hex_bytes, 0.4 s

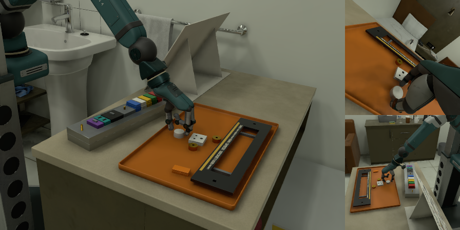R 47 448 861, 3 100 5, 84 0 -54, 21, tips 15 22 125, 16 72 125, 6 43 74. Base. Camera 475, 3 43 90, 100 -6 0

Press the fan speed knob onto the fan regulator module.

800803822800800800C72800800800800800800800800800800800800
